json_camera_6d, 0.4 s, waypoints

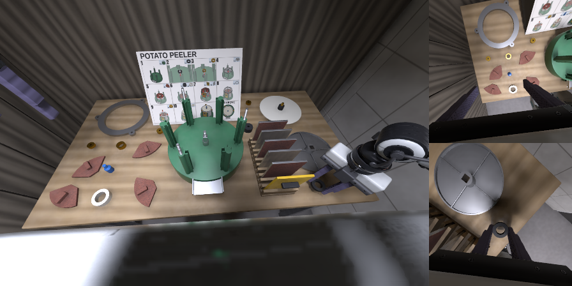R 361 142 491, 0 55 83, 57 69 -46, 41. L -463 -70 341, 0 56 83, 100 -4 3, 128. Base. Head -3 56. Camera 527, 0 -56 -83
{"right": {"position": [0.361, 0.142, 0.491], "rotation": [0.824, -0.472, 0.314, 0.566, 0.686, -0.457], "gripper": 0.041}, "left": {"position": [-0.463, -0.070, 0.341], "rotation": [-0.052, -0.828, 0.559, 0.999, -0.043, 0.029], "gripper": 0.128}, "base": [0.000, 0.000, 0.000], "head": [-0.052, 0.977]}

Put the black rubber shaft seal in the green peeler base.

{"right": {"position": [0.347, 0.054, 0.373], "rotation": [0.770, -0.528, 0.357, 0.638, 0.640, -0.429], "gripper": 0.001}, "left": {"position": [-0.463, -0.070, 0.341], "rotation": [-0.052, -0.828, 0.559, 0.999, -0.043, 0.029], "gripper": 0.128}, "base": [0.000, 0.000, 0.000], "head": [-0.050, 0.976]}
